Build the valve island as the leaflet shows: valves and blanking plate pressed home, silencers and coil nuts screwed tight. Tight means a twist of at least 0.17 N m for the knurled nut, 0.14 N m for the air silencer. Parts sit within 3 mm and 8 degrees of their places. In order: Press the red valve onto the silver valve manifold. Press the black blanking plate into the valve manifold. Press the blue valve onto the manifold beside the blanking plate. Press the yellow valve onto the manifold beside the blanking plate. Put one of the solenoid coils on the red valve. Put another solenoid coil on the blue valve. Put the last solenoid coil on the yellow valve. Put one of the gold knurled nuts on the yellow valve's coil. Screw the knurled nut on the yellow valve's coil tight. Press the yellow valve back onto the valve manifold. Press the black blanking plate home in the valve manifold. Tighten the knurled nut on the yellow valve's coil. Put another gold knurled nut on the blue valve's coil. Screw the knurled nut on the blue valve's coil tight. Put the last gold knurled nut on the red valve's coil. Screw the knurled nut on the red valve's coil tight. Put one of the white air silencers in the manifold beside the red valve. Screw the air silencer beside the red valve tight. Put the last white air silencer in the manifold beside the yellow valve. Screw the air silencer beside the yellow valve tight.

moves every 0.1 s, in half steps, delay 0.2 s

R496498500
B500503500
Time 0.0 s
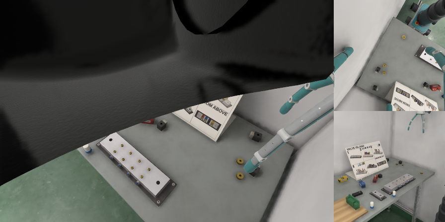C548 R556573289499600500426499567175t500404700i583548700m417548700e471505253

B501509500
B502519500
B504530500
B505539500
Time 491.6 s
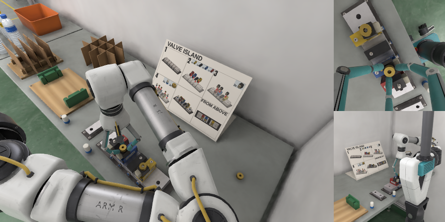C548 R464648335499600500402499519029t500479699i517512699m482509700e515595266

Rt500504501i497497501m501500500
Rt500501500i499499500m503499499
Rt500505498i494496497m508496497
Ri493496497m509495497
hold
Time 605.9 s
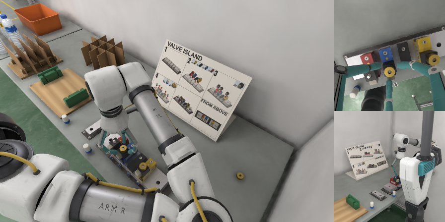C548 R464648335500600500503500400042t500473699i524513700m476514699e515601267

R498490500
hold
hold
hold
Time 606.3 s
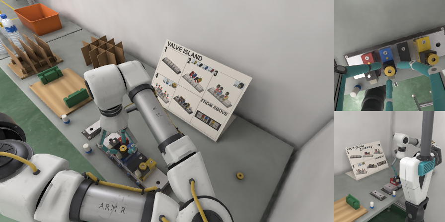C548 R464647335500600500503500400042t500473699i524513700m476514699e515601267

R498478500500498500500
R504460502e501470490
R534456503500494500500e495460464
R566466502498490500500
R594480496498490500500
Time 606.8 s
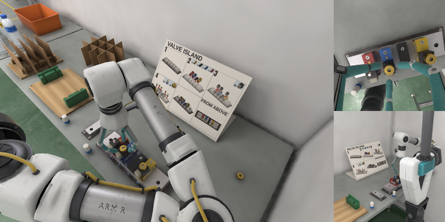C548 R465644335500600500504500400042t500473699i524513700m476514699e515597267

R603490489500492498500
R607496484500494498500
R607498484500494498500
R607498486500494498500
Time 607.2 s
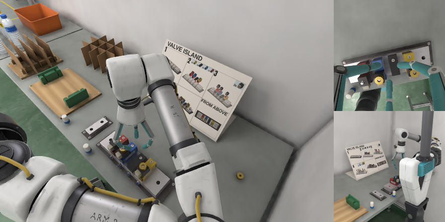C548 R482640334499600500510500400042t500473699i524513700m476514699e512595254

R607498488500492498500e480488454
R607500488500492498500
R607504484500492498500
R607510484502494498500
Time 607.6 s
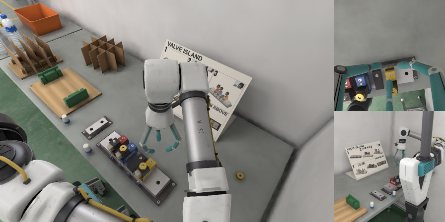C548 R502640332499600499514500401042t500473699i524513700m476514699e508593247

R607512484502494498500
R605514482500494498500
R603518481500492498500
R603522483500492498500
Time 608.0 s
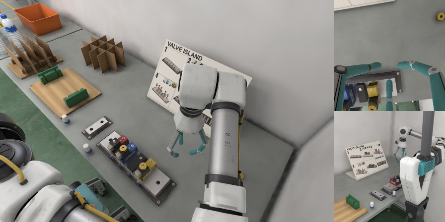C548 R521642329499600500518500402042t500473699i524513700m476514699e507593244

R603524483500492498500
R601528485500492498500
R601532485500492498500
R599536483500494496500
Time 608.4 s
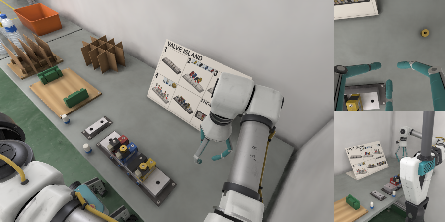C548 R540647325499600500523500403042t500473699i524513700m476514699e508595246

R597538481502494496500
R591548480502492496500
R583556482500492498500
R567554484500494498500
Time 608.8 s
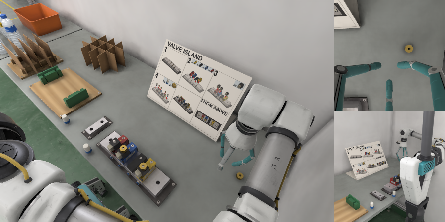C548 R558654322499600500527500404042t500473699i524513700m476514699e509597249

R551544489500496498500
R527524492
hold
hold
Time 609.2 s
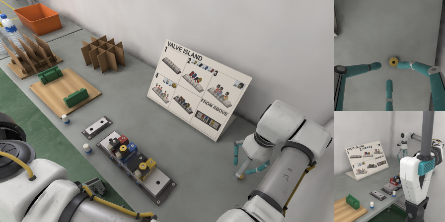C548 R571663319499600500530500405042t500473699i524513700m476514699e511599253

hold
hold
hold
R498496500
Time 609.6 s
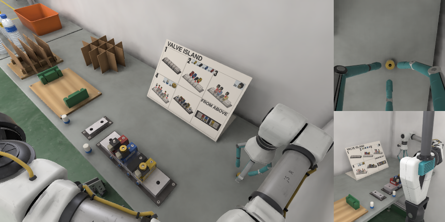C548 R571664319500600500531500405042t500473699i524513700m476514699e510599253

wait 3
R498500502
R498506502
R498516502
R500520502
R500522502
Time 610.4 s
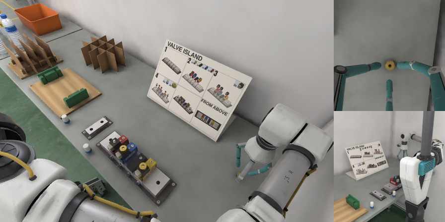C548 R572665319500600500531500405042t500473699i524513700m476514699e511599253

R500522502
R498520502
R498514502
R498506500
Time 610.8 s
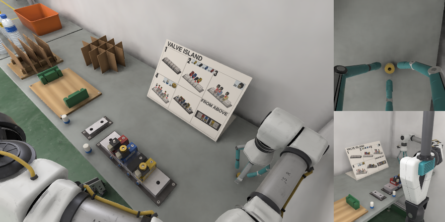C548 R572670320500600500531500405042t500473699i524513700m476514699e511601254

hold
hold
hold
R496498500
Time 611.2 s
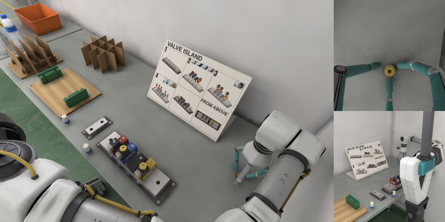C548 R572671320500600500531500405042t500473699i524513700m476514699e511601254

hold
R496500500
R498500500
R498500500
R498500500
R496500500
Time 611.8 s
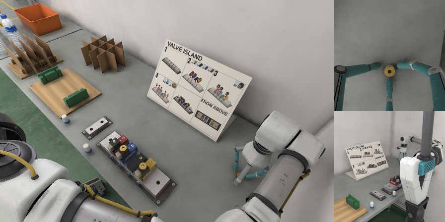C548 R572672320500600500531500405042t500473699i524513700m476514699e511601254

R496500500
R496500500
R496502500
hold
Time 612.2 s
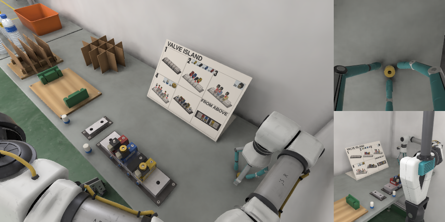C548 R572672320500600500531500405042t500473699i524513700m476514699e511601254

R498502500
R498504498
R496496500
R496496500
Ri501501500
hold
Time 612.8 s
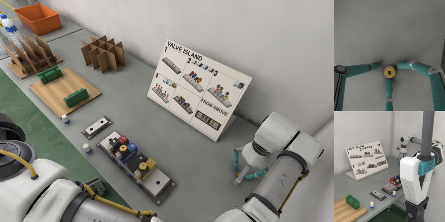C548 R572673320500600500531500405042t500473699i524513700m476514699e511602254

hold
hold
R498496498
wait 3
Rt500502500i498499500m502499500
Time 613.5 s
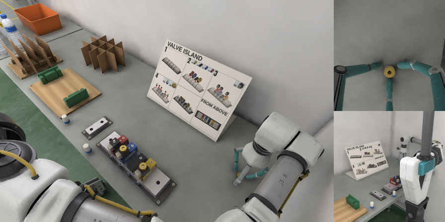C548 R572673320500600500531500405042t500473699i524514699m476514699e511602254

Rt500504500i496498500m504498500
R496496498i496498500m504498500
Rt500504500i496498500m504498500
Rt500504500i496497500m504498500
R496496500t500504500i496497500m504498500
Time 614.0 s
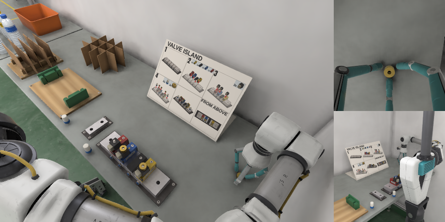C548 R572673320500600500531500405033t500477699i520512699m481511699e511601254

Rt500504500i496498500m504498500
Rt500504500i496498500m504498500
Rt500504500i496498500m504497500
Rt500501500i497498499m502498499
Rt500505498i492496497m508495497
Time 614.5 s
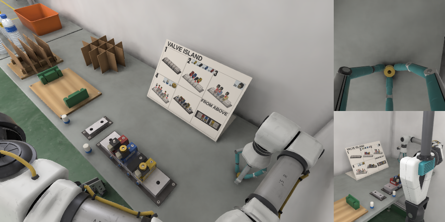C548 R572673320500600500531500405022t500483699i515509700m485509700e511601254

Rt500509497i487493495m513493495
Rt500510497i486493495m514492495
hold
Rt500509497i487493495
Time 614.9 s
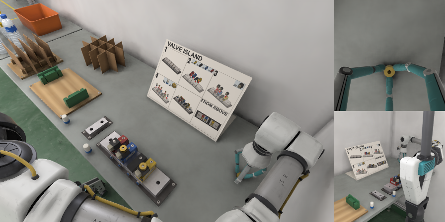C548 R572673320500600500531500405020t500484699i514508699m486508699e511601254

hold
hold
hold
hold
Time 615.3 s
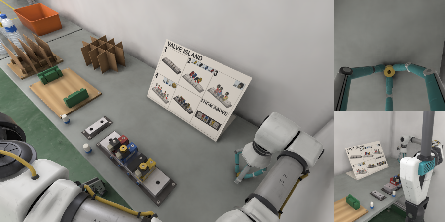C548 R572673320500600500531500405020t500484699i514508699m486508699e511601254

hold
R492478501
R486458503
R473434508
R457422512500498498500
R439420518
R426426521
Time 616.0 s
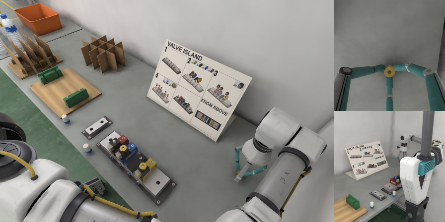C548 R570665321500600500531500405020t500484699i514508699m486508699e510599252

R416438526
R410446528
R407452533
R403456537
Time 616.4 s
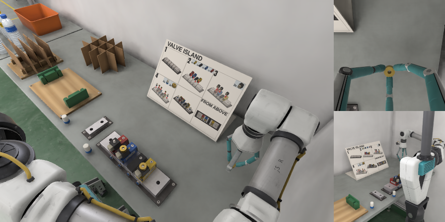C548 R557653324501600500531499405020t500484699i514508699m486508699e509597249

R401462537
R399466537
R399472535
R401476535
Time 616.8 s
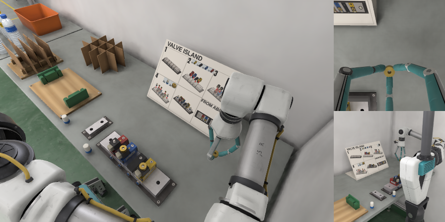C548 R540646331501600500531499405020t500484699i514508699m486508699e510596250

R399482535
R395486538
R395490538e511502529
R395490540
